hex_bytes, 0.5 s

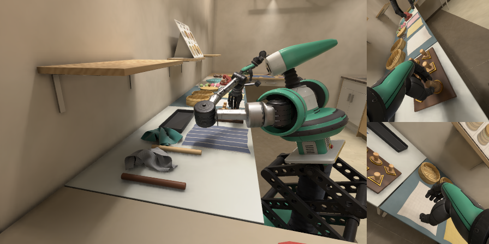R 462 213 1533, -1 100 0, -98 -1 20, 47, tips 15 16 125, 21 78 125, 4 78 125, -12 78 122, -28 80 109. L 324 326 1185, -1 100 2, -17 2 -99, 16, tips 15 -29 124, 21 -60 126, 4 -60 125, -13 -54 122, -27 -56 109. Base. Camera 406, 0 33 94, 100 0 0

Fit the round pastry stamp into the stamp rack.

80080080080080080082A8008008008008008008008008008008008008008008008047F787E800800800DDF800800800800800800800800800800800800800800800800800800
